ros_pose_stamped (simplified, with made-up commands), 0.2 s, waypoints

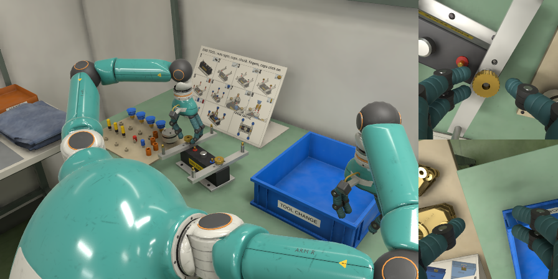R 368 -380 183, 0 0 -100, 15 99 0, 51, tips 0 -34 145, 12 34 147, -12 34 147. L 464 258 96, 1 -1 -100, -26 97 -2, 37, tips 0 28 145, 12 -27 147, -12 -27 146. Camera -286 -602 774, 60 61 -52, 69 -72 -4
right_pose: {position: {x: 0.3683, y: -0.3797, z: 0.1833}, orientation: {x: 0.074, y: 0.997, z: -0.002, w: 0.001}}
right_gripper: {position: 0.0506}
right_thumb: {thumb_x: 0.0000, thumb_y: -0.0340, thumb_z: 0.1452}
right_index: {index_x: 0.0115, index_y: 0.0336, index_z: 0.1466}
right_middle: {middle_x: -0.0115, middle_y: 0.0337, middle_z: 0.1465}
left_pose: {position: {x: 0.4637, y: 0.2583, z: 0.0959}, orientation: {x: -0.131, y: 0.991, z: -0.007, w: 0.003}}
left_gripper: {position: 0.0370}
left_thumb: {thumb_x: 0.0000, thumb_y: 0.0275, thumb_z: 0.1452}
left_index: {index_x: 0.0115, index_y: -0.0267, index_z: 0.1466}
left_middle: {middle_x: -0.0115, middle_y: -0.0265, middle_z: 0.1464}

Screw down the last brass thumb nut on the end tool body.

right_pose: {position: {x: 0.3683, y: -0.3797, z: 0.1832}, orientation: {x: 0.074, y: 0.997, z: -0.002, w: 0.001}}
right_thumb: {thumb_x: 0.0000, thumb_y: -0.0340, thumb_z: 0.1450}
right_index: {index_x: 0.0115, index_y: 0.0337, index_z: 0.1465}
right_middle: {middle_x: -0.0115, middle_y: 0.0341, middle_z: 0.1464}
left_pose: {position: {x: 0.4639, y: 0.2578, z: 0.0964}, orientation: {x: -0.130, y: 0.992, z: -0.008, w: 0.003}}
left_gripper: {position: 0.0348}
left_thumb: {thumb_x: 0.0000, thumb_y: 0.0254, thumb_z: 0.1452}
left_index: {index_x: 0.0115, index_y: -0.0247, index_z: 0.1466}
left_middle: {middle_x: -0.0115, middle_y: -0.0246, middle_z: 0.1464}
